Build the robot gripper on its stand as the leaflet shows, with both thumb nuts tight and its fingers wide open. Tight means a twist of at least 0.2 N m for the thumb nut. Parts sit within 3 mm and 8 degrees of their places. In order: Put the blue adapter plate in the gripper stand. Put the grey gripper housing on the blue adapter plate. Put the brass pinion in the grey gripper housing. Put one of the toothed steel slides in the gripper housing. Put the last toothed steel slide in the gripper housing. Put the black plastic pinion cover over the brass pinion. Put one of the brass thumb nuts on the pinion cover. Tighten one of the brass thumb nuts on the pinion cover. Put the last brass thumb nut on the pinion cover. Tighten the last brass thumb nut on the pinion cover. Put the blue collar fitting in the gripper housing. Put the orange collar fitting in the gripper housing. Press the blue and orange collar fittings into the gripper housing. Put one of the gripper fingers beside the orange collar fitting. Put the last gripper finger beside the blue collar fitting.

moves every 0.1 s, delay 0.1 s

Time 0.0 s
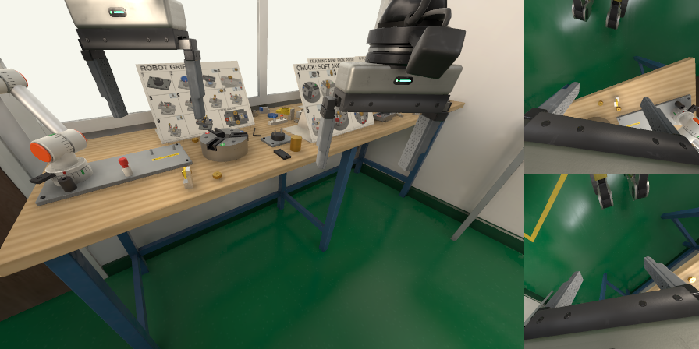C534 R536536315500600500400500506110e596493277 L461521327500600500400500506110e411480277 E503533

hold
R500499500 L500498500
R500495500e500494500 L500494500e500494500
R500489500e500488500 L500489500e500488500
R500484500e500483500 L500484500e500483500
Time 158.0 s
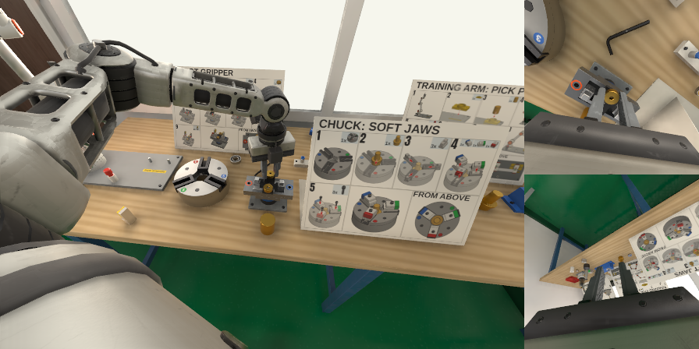C546 R618544238528582550413500549026e594538150 L505603353500600500599500514023e437529336 E529546

L500500500500558500500
L499500500500559500500e500499500
L500500499500555501500
L500500500500533500500
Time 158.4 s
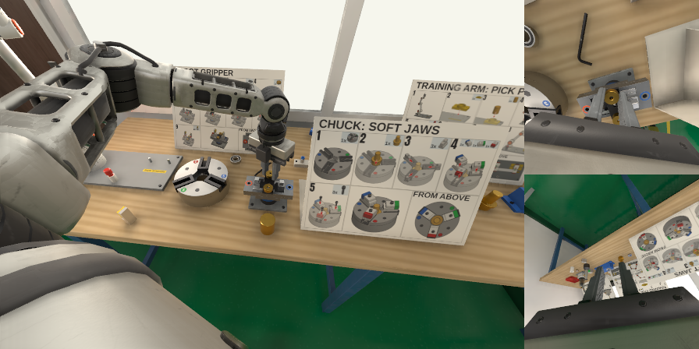C546 R618544238528582550413500549026e594538150 L505604354500600500573500431023e438529336 E529546

L500500500500511500500
hold
hold
L500500500500478500510
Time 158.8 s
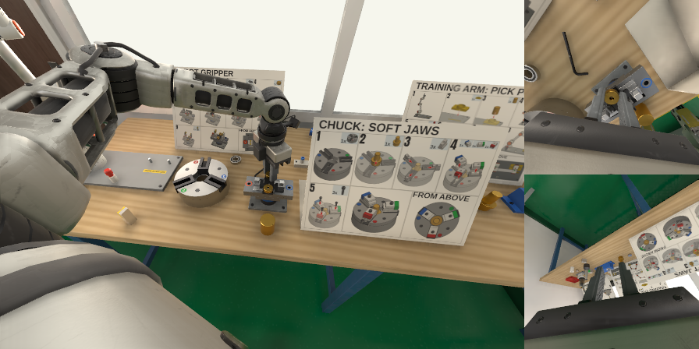C546 R618544238528582550413500549026e594538150 L505604354500600500549500413023e438530336 E529546

L500500500500456500507e501499500
L500500500500448501500
L500500500500448500500
L500500500501448500500e501499500
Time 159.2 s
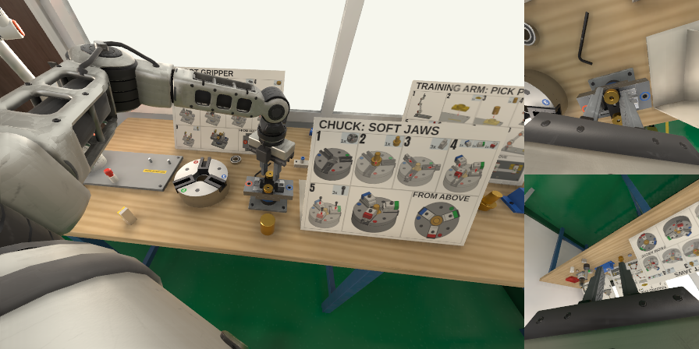C546 R618544238528582550413500549026e594538150 L505604354500600500587500450030e438529336 E529546

L499500500500448500500
L500500500500448500500e501497500
L500500500500448500500
L501499500500448500500
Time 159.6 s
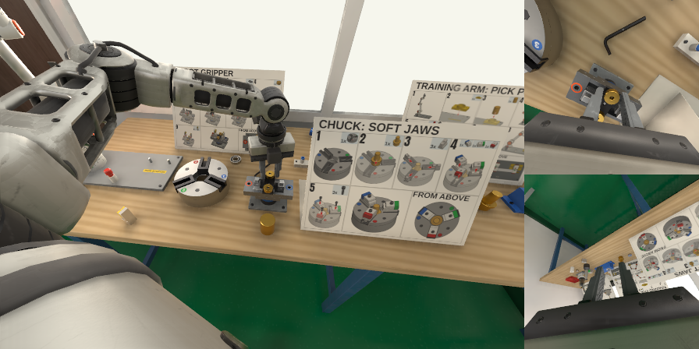C546 R618544238528582550413500549026e594538150 L505604354500600500596500527030e438529336 E529546

L500500500500448500500e501498500
L500500500500448500500
L500500500500448500500
L499500500500448500500
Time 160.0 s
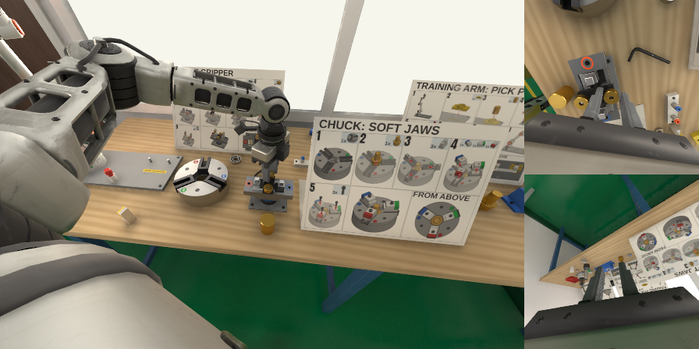C546 R618544238528582550413500549026e594538150 L505603353500600500548500588030e438528336 E529546

L500500500500448500500e501498500
L500500500500448500500
L500500500500448500500
L500500500500448500500e500499500
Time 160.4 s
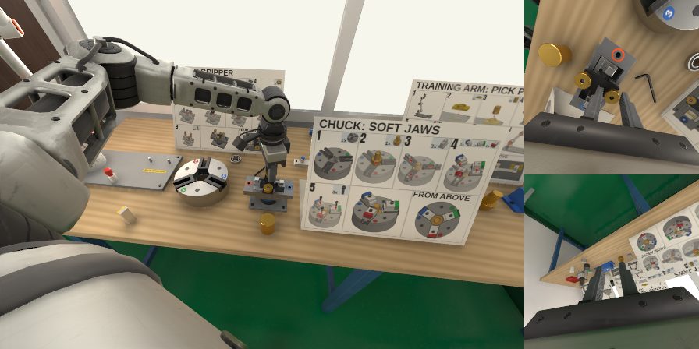C546 R618544238528582550413500549026e594538150 L505603354500600501470499595030e438528336 E529546

L500500500500451500500
L500500500500470500500
L500500500500490500500
L500500500
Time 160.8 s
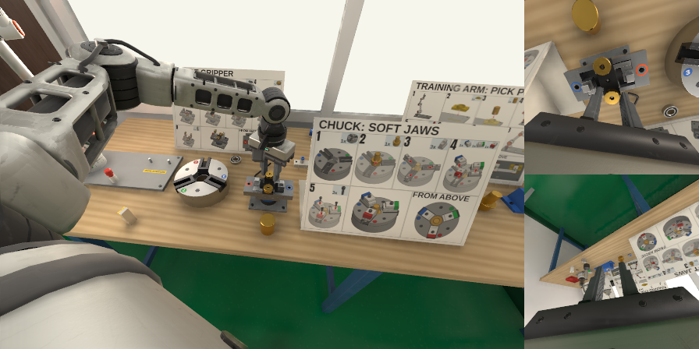C546 R618544238528582550413500549026e594538150 L505604353500600500418500557030e438529336 E529546

L500500500
L500500500500505500469
L500500500500525500500
L500500500499547500500e501499500
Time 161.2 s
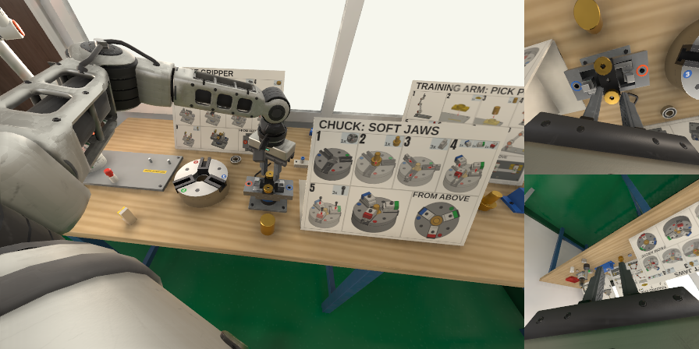C546 R618544238528582550413500549026e594538150 L505604353500600500419499558024e438529336 E529546

L500500500500557500500
L500500500500558500500
L500500500500558500500e500500500
L500500500500558500500
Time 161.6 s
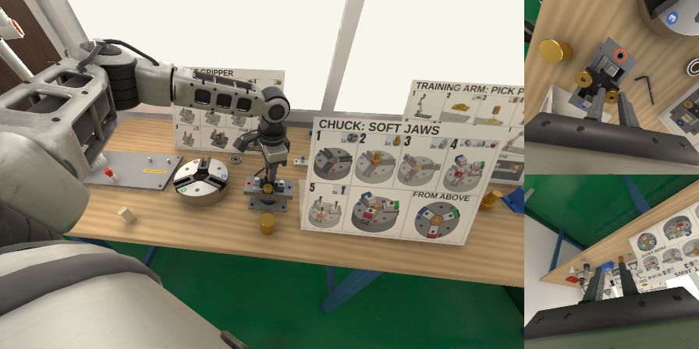C546 R618544238528582550413500549026e594538150 L505604354500600500485500599024e438529336 E529546

L500500500500558500500
L500500500500559500500e501499500
L500500500500559500500
L500500500500558500500
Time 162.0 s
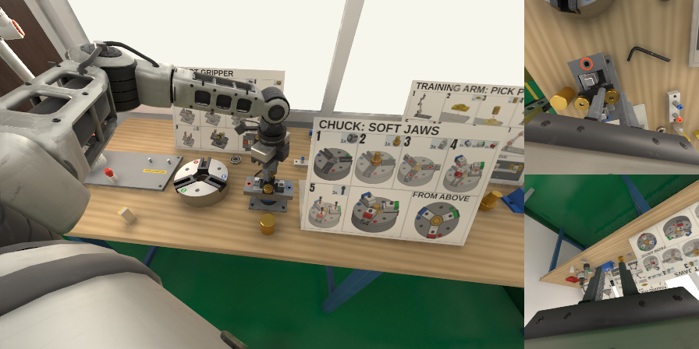C546 R618544238528582550413500549026e594538150 L505604354500600500568500574024e438529336 E529546

L500500500500558500500e501499500
L500500500500559500500
L500500500500559501500
L500500500500558500500
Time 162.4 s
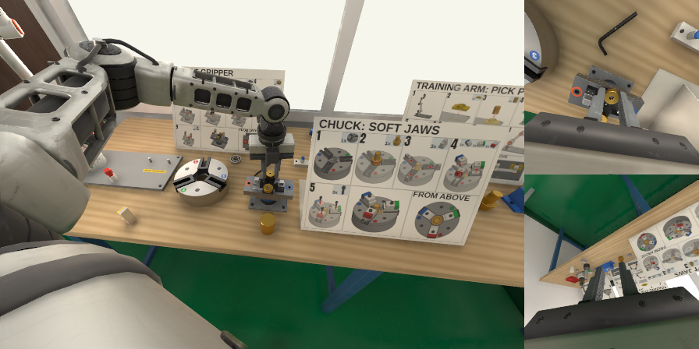C546 R618544238528582550413500549026e594538150 L505604354500600500600500493024e438529336 E529546

L500500500500558500500e501499500
L500500500500554500500
L500500500500534500500
hold
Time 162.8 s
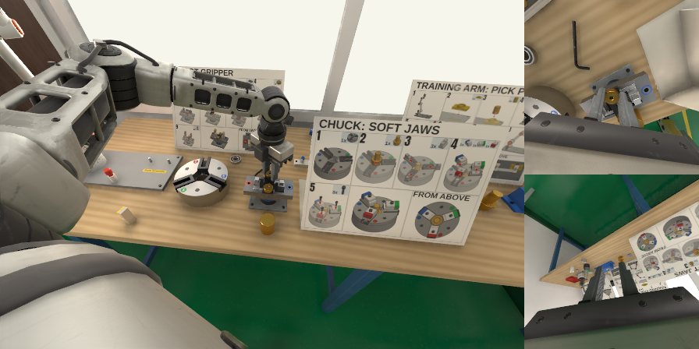C546 R618544238528582550413500549026e594538150 L505604354500600500559500419024e438529336 E529546

L500500500500502500500
hold
hold
L500500500500477500510
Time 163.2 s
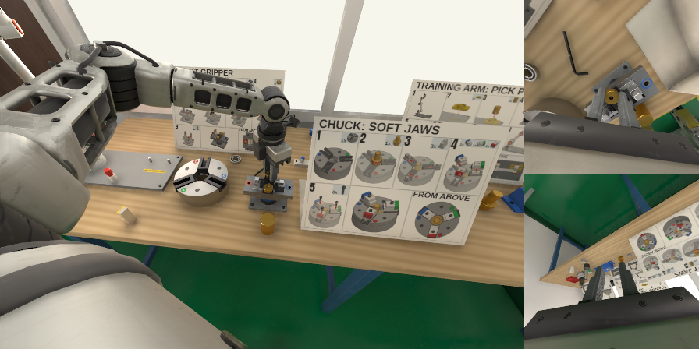C546 R618544238528582550413500549026e594538150 L505604354500600500550500414024e438529336 E529546

L500500500500455500507e501497500
L500500500500449500500
L500500500500448500500
L499500500500448501500
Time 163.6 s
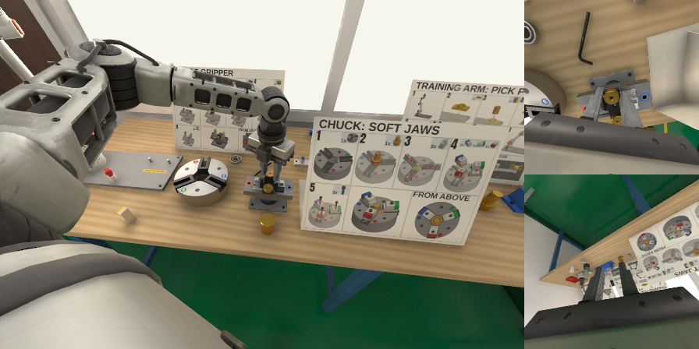C546 R618544238528582550413500549026e594538150 L505604354501600500587500451031e438529336 E529546

L500500500500452501500e501498500
L501500499500470500500
L500500500
hold
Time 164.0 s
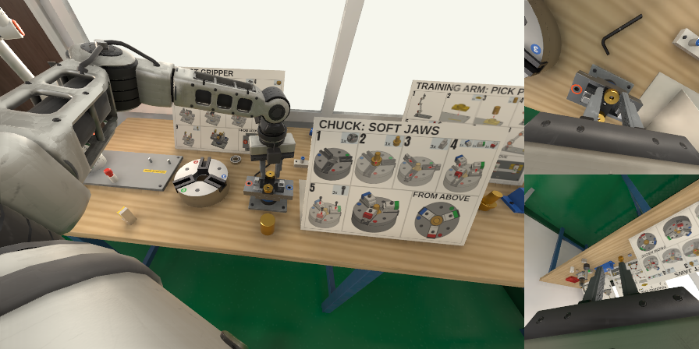C546 R618544238528582550413500549026e594538150 L505604353500600500599500515031e438529336 E529546

L500500500500500500500
hold
hold
L500500500500524500469
L500500500500548500500
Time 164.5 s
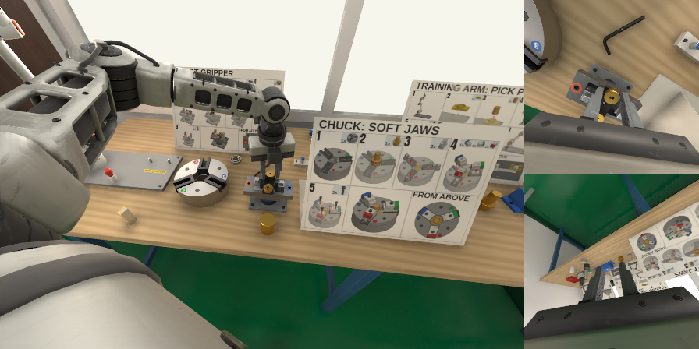C546 R618544238528582550413500549026e594538150 L505604353500600500599500516031e438529336 E529546

L500500500500555500500e501499500
L500500500500555500500
L500500500500555500500
L500500500500552500500e501499500
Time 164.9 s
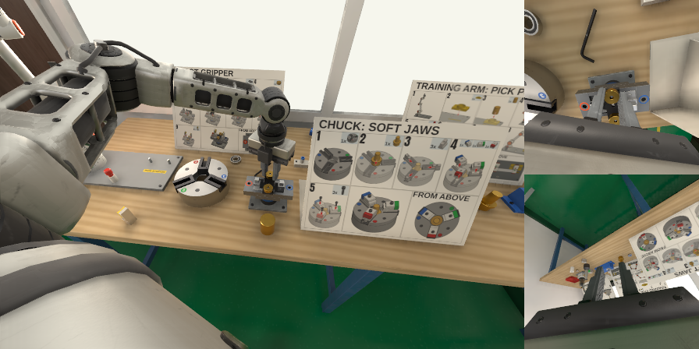C546 R618544238528582550413500549026e594538150 L505604353500600500581500442024e438529336 E529546

L500500500500532500500
L500500500500511500500
hold
hold
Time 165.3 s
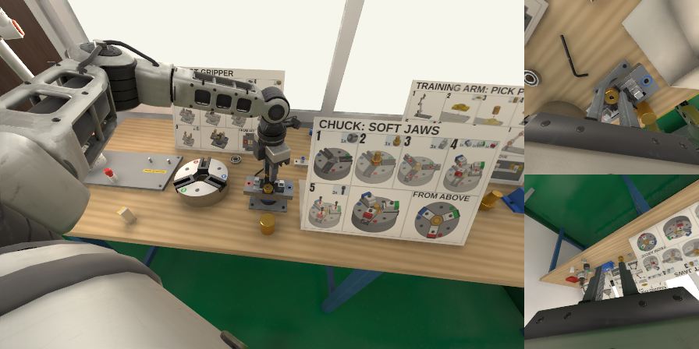C546 R618544238528582550413500549026e594538150 L505604353500600500543500410024e438529336 E529546

L500500500500476500510
L500500500500452500507
L500500500500445500500e501499500
L500500500500445500500
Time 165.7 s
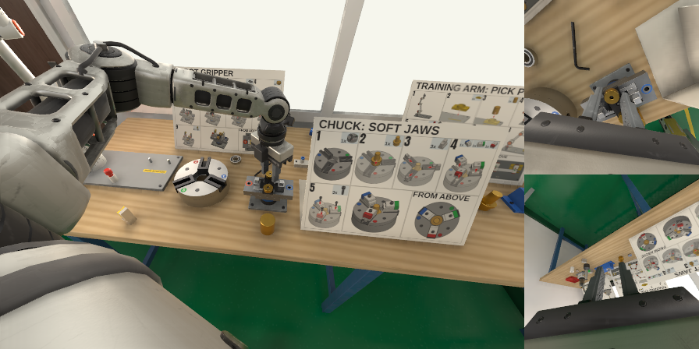C546 R618544238528582550413500549026e594538150 L505604353500600500572500431031e438529336 E529546

L500500500500445500500
L500500500500448500500e501498500
L500500500500468500500
L500500500500489500500
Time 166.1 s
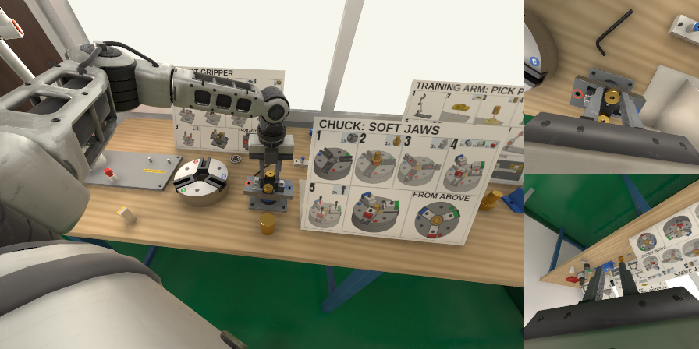C546 R618544238528582550413500549026e594538150 L505604353500600500600500506031e438529336 E529546

L500500500
hold
L500500500500504500469
L500500500500524500500
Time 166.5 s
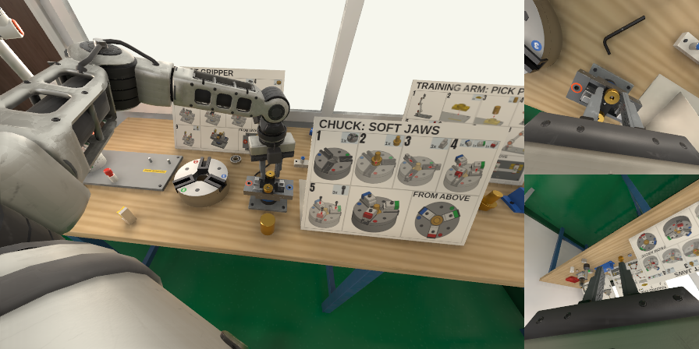C546 R618544238528582550413500549026e594538150 L505604353500600500599500516031e438529336 E529546

L500500500500545500500
L500500500500554500500e501498500
L500500500500556500500
L500500500500556500500
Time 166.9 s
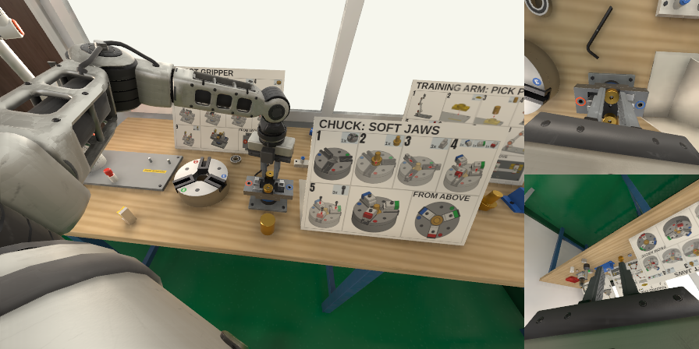C546 R618544238528582550413500549026e594538150 L505604353500600500592500460023e438529336 E529546

L500500500500551500500
L500500500500532500500
hold
hold
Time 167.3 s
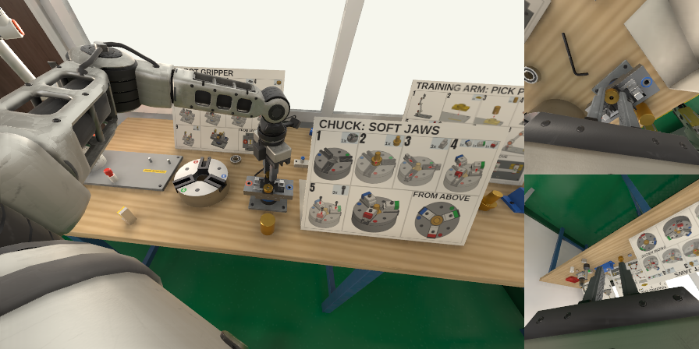C546 R618544238528582550413500549026e594538150 L505604353500600500545500411023e438530336 E529546

L500500500500500500500
hold
L500500500500496500510
L500500500500476500508e501497500
L500500500500455500500
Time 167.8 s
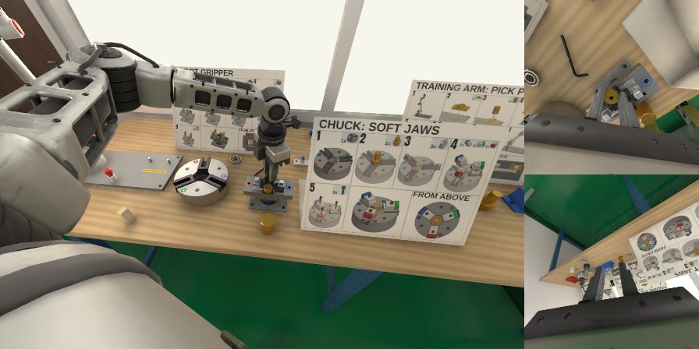C546 R618544238528582550413500549026e594538150 L505604354500600500546500411033e438530336 E529546

L501500500500447500500
L500500500500445500500e501499500
L500500500500444500500
L500500500500448500500
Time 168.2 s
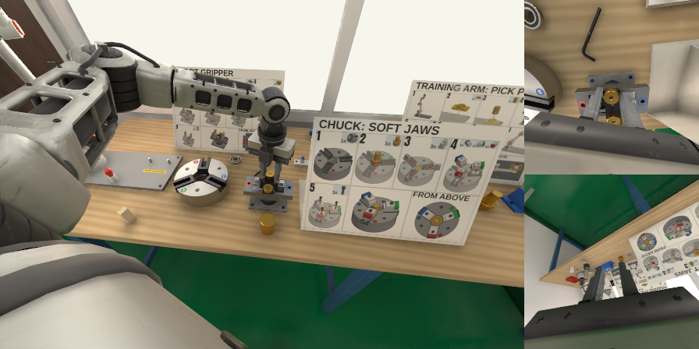C546 R618544238528582550413500549026e594538150 L505604353500600500594500467031e438529336 E529546

L500500500500468500500
L500500500
L500500500500499500500
hold
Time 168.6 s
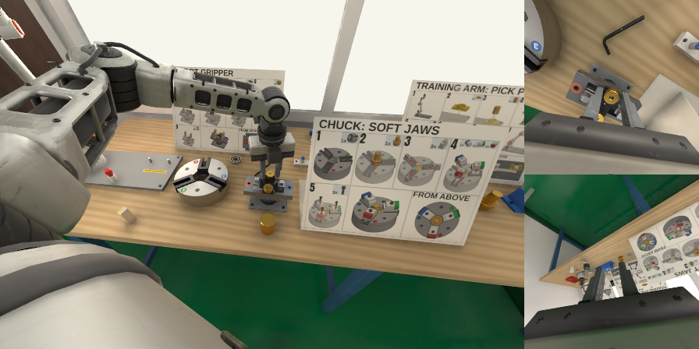C546 R618544238528582550413500549026e594538150 L505604353500600500599500516031e438530336 E529546

L500500500500504500469e501496500
L500500500500524500500e501496500
L500500500500545500500
L500500500500554500500
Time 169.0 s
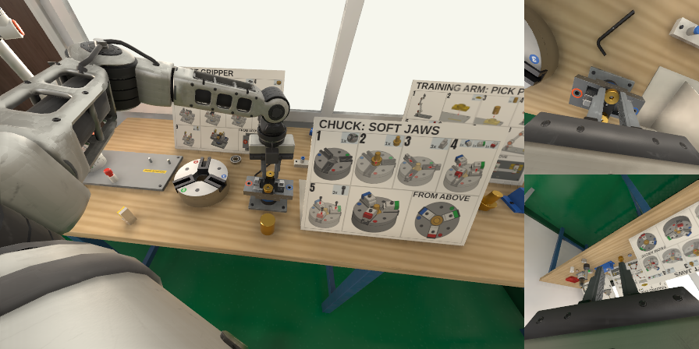C546 R618544238528582550413500549026e594538150 L505604354500600500600500490023e438528336 E529546

L500500500500555500500e500500500
L500500500500555500500
L500500500500552500500
L500500500500533500500
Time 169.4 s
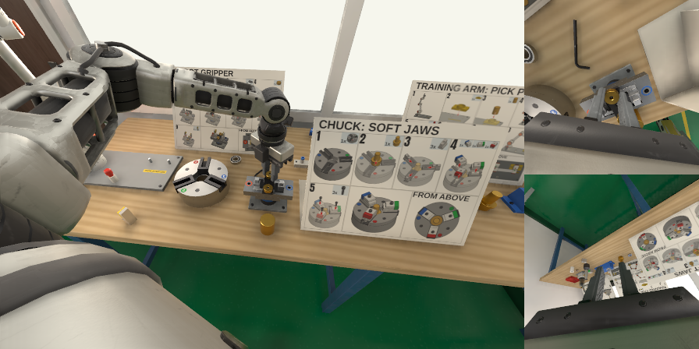C546 R618544238528582550413500549026e594538150 L505604354500600500560500420023e438529336 E529546

hold
L500500500500503500500
hold
L500500500500502500510
L500500500500502500508
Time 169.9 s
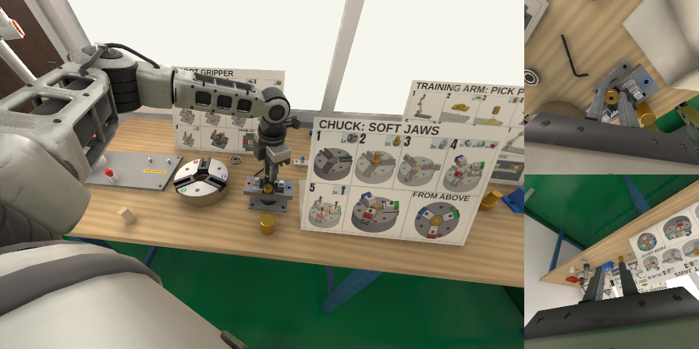C546 R618544238528582550413500549026e594538150 L505604354500600500545500411023e438530336 E529546

hold
hold
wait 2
L500499500
L500496500
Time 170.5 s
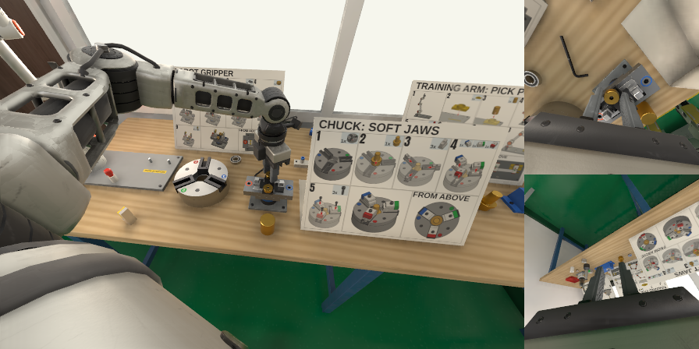C546 R618544238528582550413500549026e594538150 L505604354500600500543500410031e438530336 E529546

L500490500e500493500
L500470500500499500500e498484499
L501449500500496500500e497477498
L505440499499489502500e503475498
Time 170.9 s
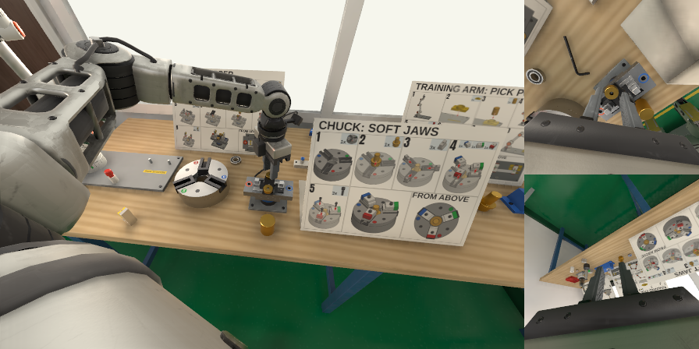C546 R618545238528582549413500549026e593538150 L505598354500600500544500410031e437526336 E529546

L508441499498482503500e510473498
L513446498496473503500
L516451497494466504500
L517455497494463504500
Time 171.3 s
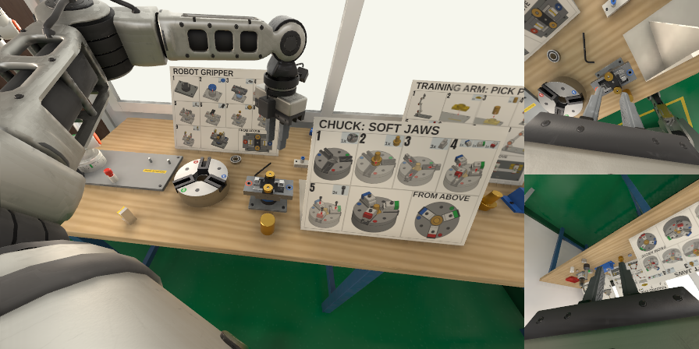C546 R618544238528582550413500549026e594538150 L509571353497600497567499426031e441515335 E529546

L518457497494462504500e525479496
L519459497494462503500e524480495
L519464497494462503500e521484494
L519475497493462502500e517490495
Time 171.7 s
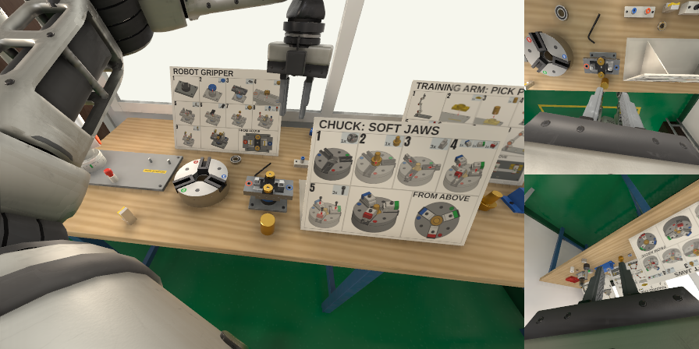C546 R618544238528582550413500549026e594538150 L517552352497599485597499474031e452506334 E529546

L520485497493462500500e511495497
L520495498494462498500e503499500
L520502499494462497500e498502501
L520508499494462496500e494504502
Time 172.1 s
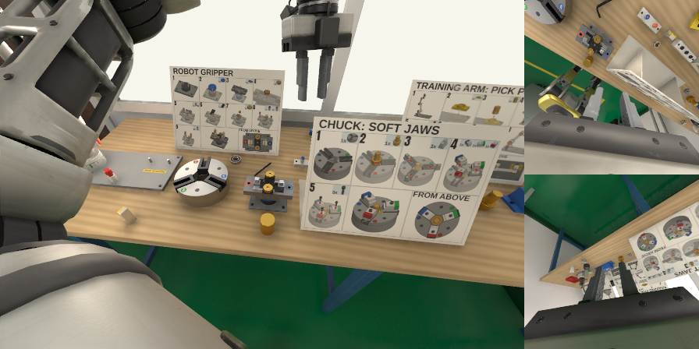C546 R618544238528582550413500549026e594538150 L526544350509597476595500532031e457503332 E529546

L520510499494465496500e492504502
L512507499496478498500
hold
hold
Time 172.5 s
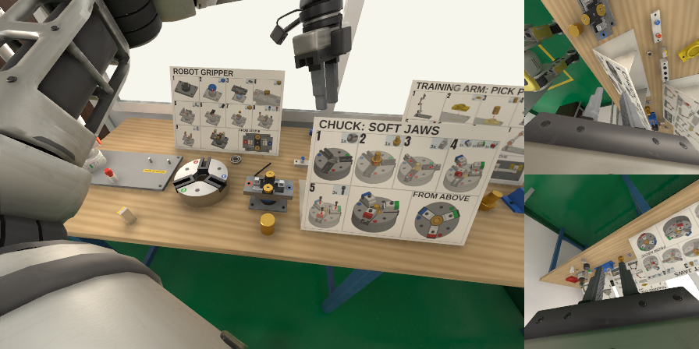C546 R618544238528582550413500549026e594538150 L533547350525594476569500573031e455505333 E529546

hold
B504500501
B516500506
B530500512
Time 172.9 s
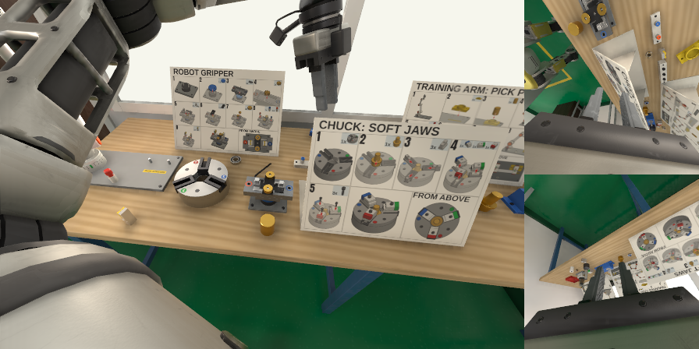C546 R618544238528582550413500549026e593538150 L533547350525594477568500573031e455505333 E529546

L502502504 B543501518
B552501521
B555501522
R500500501 B551501521
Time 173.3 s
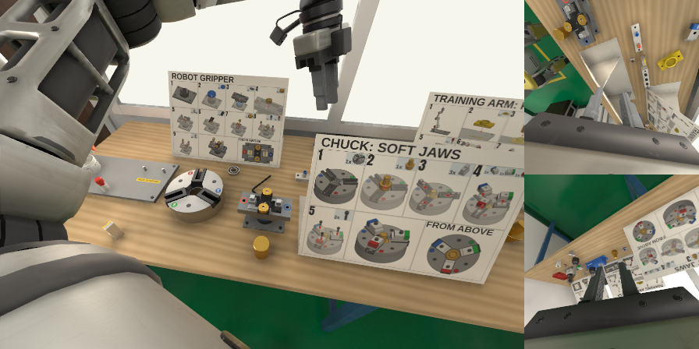C546 R618544238528582550413500549026e591538147 L533547350525594477568500573031e454505330 E529546

B543501517
R499499498 B531500512
B516500507
hold
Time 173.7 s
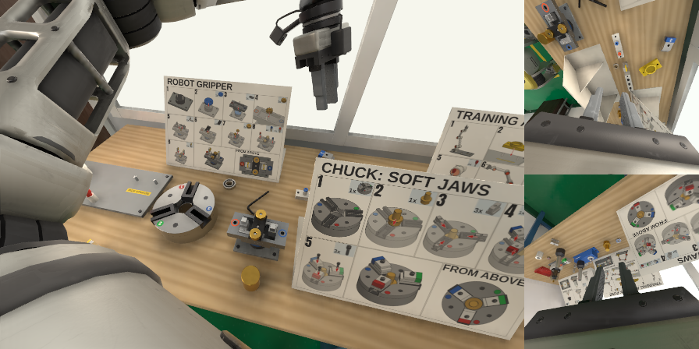C546 R618544238527583549413500549026e593538149 L533548350525594476568501573031e454505331 E529546

hold
hold
hold
hold
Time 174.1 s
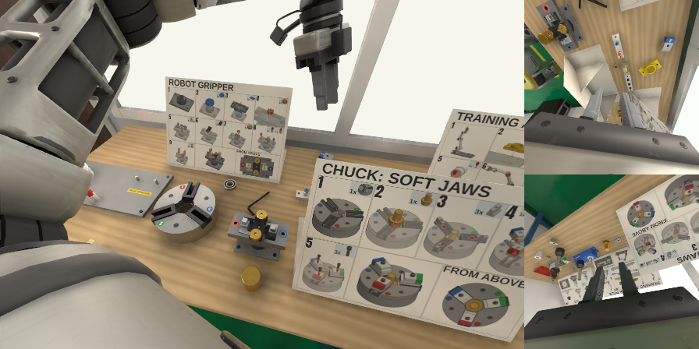C546 R618544238528582550413500549026e594538150 L533547350525594476569500573031e455505333 E529546

hold
L500504500
L500523500
L500544499
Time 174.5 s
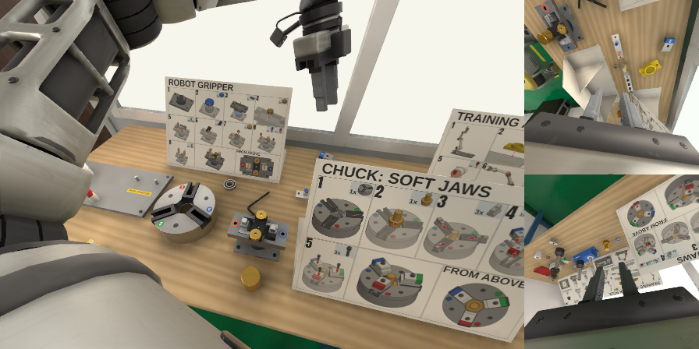C546 R618544238528582550413500549026e594538150 L533549350525594477569500573031e455505333 E529546

L500554499e495521506
L500554499e497520505
L499553498e499522505
L499553499e500523504
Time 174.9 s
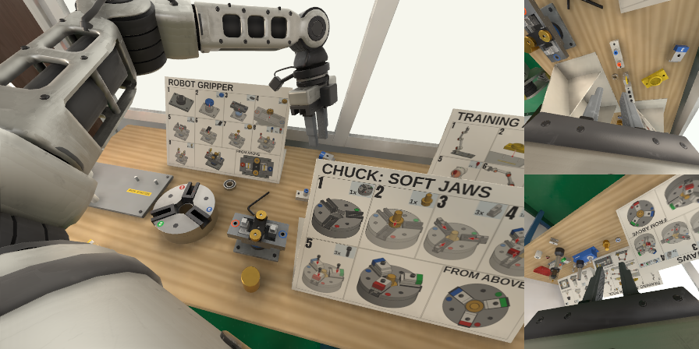C546 R618544238528582550413500549026e594538150 L533573349525594476568500573031e453514336 E529546

L500553499e502523503
L501553499e506526503
L500553499e507526502
L499550499e506523500
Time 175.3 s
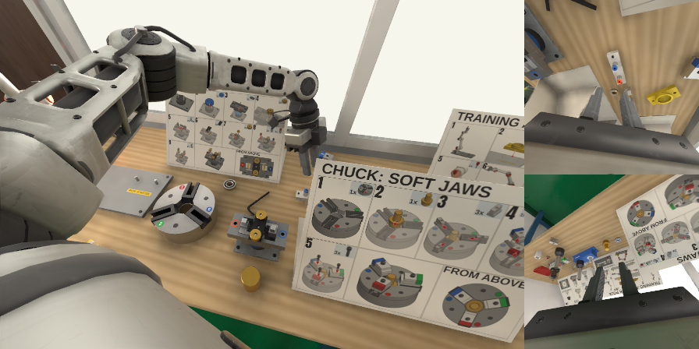C546 R618544238528582550413500549026e594538150 L533597349524594476569501573031e454525337 E529546

L499530499e505514500
L500509500e501506500
hold
hold
